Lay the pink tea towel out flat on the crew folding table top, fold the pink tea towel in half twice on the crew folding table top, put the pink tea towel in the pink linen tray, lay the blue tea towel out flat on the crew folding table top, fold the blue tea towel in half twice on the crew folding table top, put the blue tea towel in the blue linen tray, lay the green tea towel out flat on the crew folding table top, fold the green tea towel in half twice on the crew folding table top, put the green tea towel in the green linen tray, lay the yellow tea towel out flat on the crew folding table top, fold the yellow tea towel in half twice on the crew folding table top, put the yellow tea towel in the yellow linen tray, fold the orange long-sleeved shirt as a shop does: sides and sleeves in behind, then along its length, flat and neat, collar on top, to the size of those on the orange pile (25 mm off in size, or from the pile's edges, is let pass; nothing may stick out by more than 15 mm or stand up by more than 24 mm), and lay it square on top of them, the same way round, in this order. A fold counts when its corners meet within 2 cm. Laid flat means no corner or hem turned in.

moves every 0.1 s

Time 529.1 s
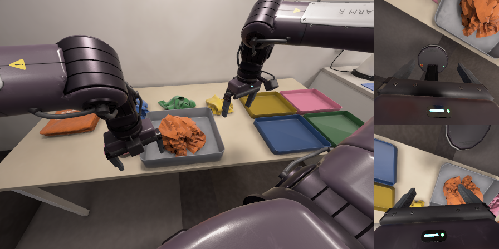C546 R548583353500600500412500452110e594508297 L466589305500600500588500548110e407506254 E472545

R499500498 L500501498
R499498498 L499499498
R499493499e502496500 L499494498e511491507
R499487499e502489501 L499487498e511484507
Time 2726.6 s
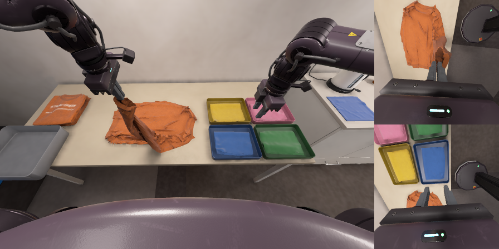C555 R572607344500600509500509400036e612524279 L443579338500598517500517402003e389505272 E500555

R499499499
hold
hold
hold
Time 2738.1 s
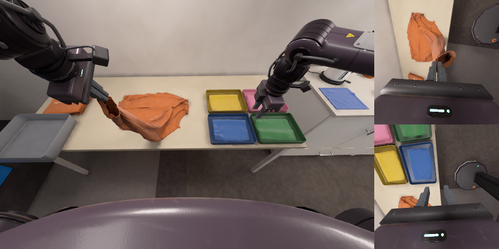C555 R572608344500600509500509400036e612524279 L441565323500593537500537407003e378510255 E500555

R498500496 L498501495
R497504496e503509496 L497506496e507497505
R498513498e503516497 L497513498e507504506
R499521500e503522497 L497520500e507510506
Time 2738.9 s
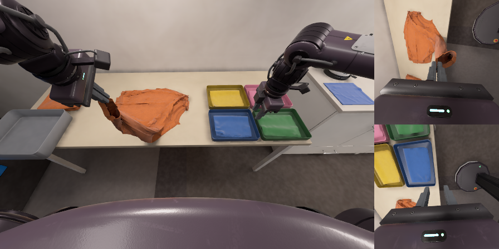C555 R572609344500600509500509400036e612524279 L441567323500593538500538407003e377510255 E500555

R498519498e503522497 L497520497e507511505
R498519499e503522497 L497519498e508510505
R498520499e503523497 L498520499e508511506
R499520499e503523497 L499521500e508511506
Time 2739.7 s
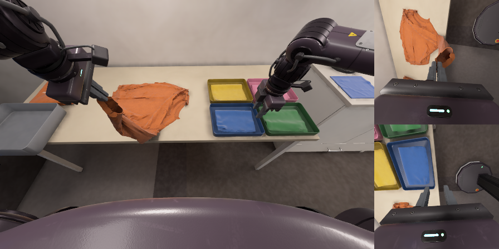C555 R573607344500600509500509400036e612524279 L441565323500593538500538407003e378510255 E500555

hold
hold
hold
hold
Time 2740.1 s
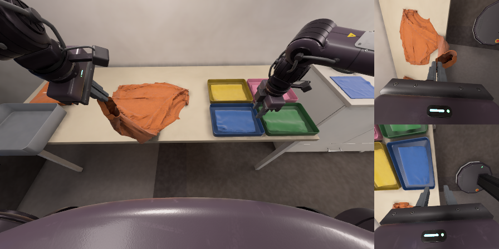C555 R573607344500600509500509400036e612524279 L441565323500593538500538407003e378510255 E500555

hold
hold
hold
hold
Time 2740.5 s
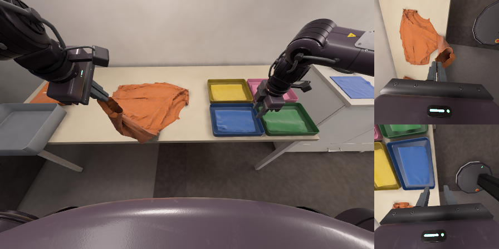C555 R573607344500600509500509400036e612524279 L441565323500593538500538407003e378510255 E500555

hold
hold
hold
hold
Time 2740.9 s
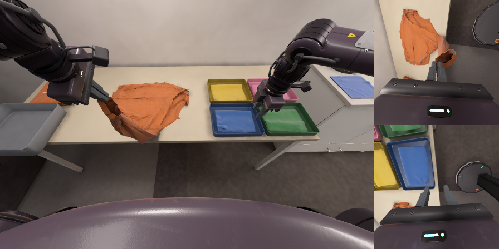C555 R573607344500600509500509400036e612524279 L441565323500593538500538407003e378510255 E500555

hold
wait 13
B501501500
B507508500
B517519500
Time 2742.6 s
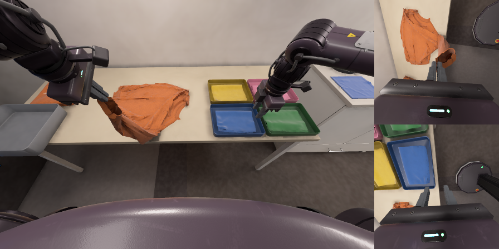C555 R572607345500600509500509400036e612524280 L440565324499592538500538408003e378510256 E500555

B527530500
B534537500
B537541500
B537541501
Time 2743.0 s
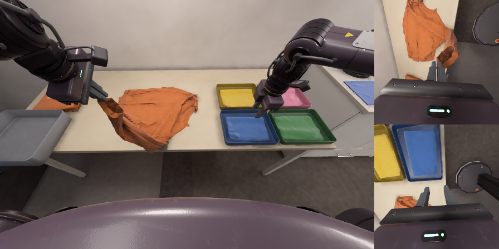C555 R572608344501600509500509400036e612524280 L440566324500593537500537407003e378511255 E500555

B533537500
B527529500
B517518500
L501499497 B507507500
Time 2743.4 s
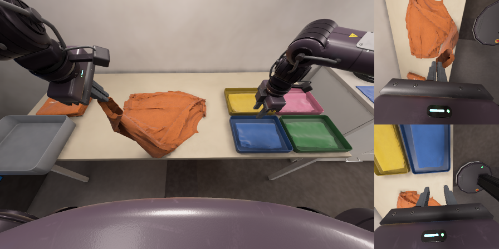C555 R573607343501600509500509400036e614524277 L442565323500593537500537407003e380510254 E500555

hold
hold
hold
hold
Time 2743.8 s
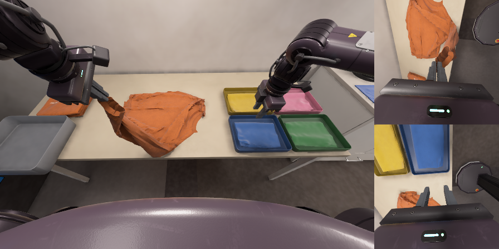C555 R572607344500600509500509400036e612524280 L441565323500593538500538407003e378510256 E500555

hold
hold
hold
hold
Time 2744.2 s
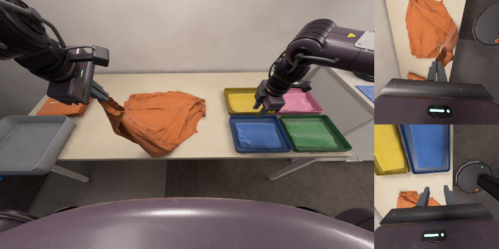C555 R573607344500600509500509400036e612524279 L441565323500593538500538407003e378510255 E500555

L499501498
R498502499 L497503499
R497506500e503509498 L497507499e507498505
R498513499e503516497 L498514499e507505505
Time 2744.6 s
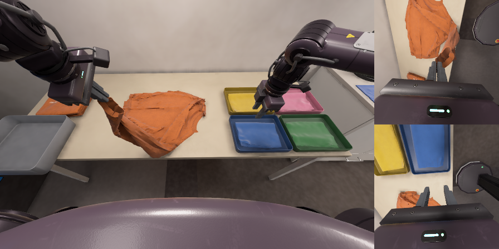C555 R572608344500600509500509400036e612523279 L441566323500593538500538407003e378509255 E500555

R499520498e503522497 L498520499e507511505
R499525499e503525498 L498525499e506514506
R499526499e503526498 L498526499e506514506
R499523499e503524497 L498523499e506513506
